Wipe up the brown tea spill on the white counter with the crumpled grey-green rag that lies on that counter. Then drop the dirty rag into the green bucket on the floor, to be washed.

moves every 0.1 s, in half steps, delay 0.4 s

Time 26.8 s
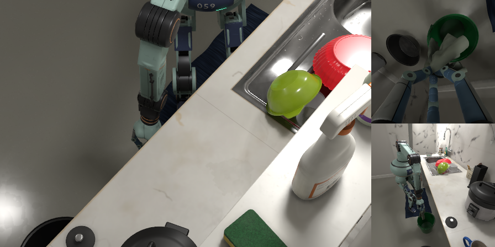C563 R451984470482595473596511475001t500494647i506507646m492505647e471836495

R507584493497498500500
R503560495
R501536498
R501518498500498500500
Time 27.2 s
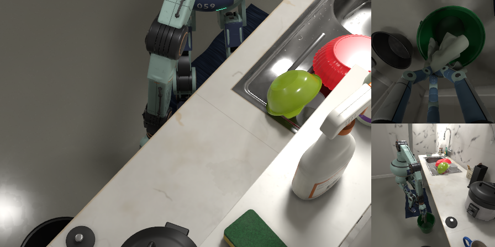C563 R455999466484595472597510479001t500494647i506507646m492505647e476861501

hold
hold
hold
hold
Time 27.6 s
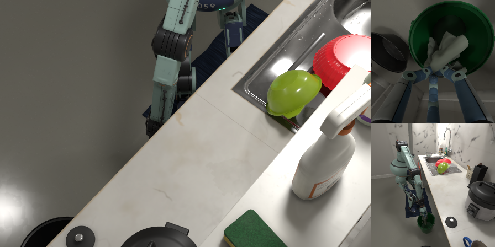C563 R456999465484594471597510480001t500494647i506507646m492505647e479877510

hold
hold
hold
Rt500526481i471480472m531481471
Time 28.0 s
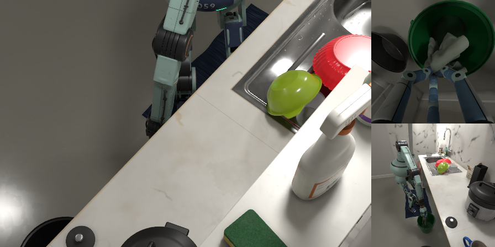C563 R456999465485594471598510480001t500494647i506507646m492505647e479878510

R500498500t500495499i500497497m502498496
Rt500454504i542521504m460522503
Rt500439502i551527503m450529502
Rt500445499i554530499m447531499
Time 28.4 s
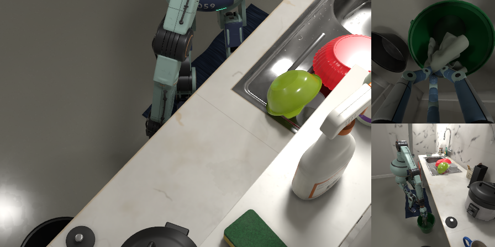C563 R456999465485594471598510480001t500494647i506507646m492505647e479878510

Rt500469494i530517495m470517495
Rt500488496i513507496m488507496
hold
hold
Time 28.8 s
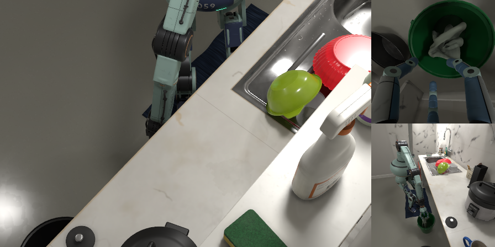C563 R456999465485594471598510480088t500445651i544526651m456525651e479878510

Rt500501500
hold
hold
hold
